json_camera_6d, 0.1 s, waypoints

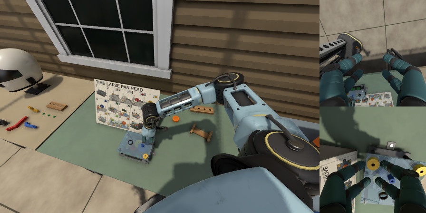R -63 172 636, -11 66 74, -9 74 -67, 27, tips 18 -22 131, 19 22 131, -19 12 127, -19 -12 127. L -500 318 122, 0 67 75, -91 -32 28, 40, tips 19 28 131, 19 -28 131, -19 -28 131, -19 27 131. Base. Head -30 48. Camera 675, 0 -67 -74
{"right": {"position": [-0.063, 0.172, 0.636], "rotation": [0.989, 0.145, 0.021, -0.094, 0.739, -0.667], "gripper": 0.027, "thumb": [0.018, -0.022, 0.131], "index": [0.019, 0.022, 0.131], "middle": [-0.019, 0.012, 0.127], "ring": [-0.019, -0.012, 0.127]}, "left": {"position": [-0.500, 0.318, 0.122], "rotation": [-0.423, 0.676, -0.604, -0.906, -0.317, 0.280], "gripper": 0.040, "thumb": [0.019, 0.028, 0.131], "index": [0.019, -0.028, 0.131], "middle": [-0.019, -0.028, 0.131], "ring": [-0.019, 0.027, 0.131]}, "base": [0.000, 0.000, 0.000], "head": [-0.524, 0.838]}

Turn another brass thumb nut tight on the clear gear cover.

{"right": {"position": [-0.058, 0.182, 0.628], "rotation": [0.710, -0.440, 0.549, 0.700, 0.525, -0.484], "gripper": 0.028, "thumb": [0.018, -0.022, 0.130], "index": [0.019, 0.022, 0.131], "middle": [-0.019, 0.021, 0.130], "ring": [-0.019, -0.021, 0.131]}, "left": {"position": [-0.501, 0.318, 0.122], "rotation": [-0.429, 0.675, -0.600, -0.903, -0.322, 0.284], "gripper": 0.040, "thumb": [0.019, 0.028, 0.131], "index": [0.019, -0.028, 0.131], "middle": [-0.019, -0.028, 0.131], "ring": [-0.019, 0.029, 0.131]}, "base": [0.000, 0.000, 0.000], "head": [-0.511, 0.839]}
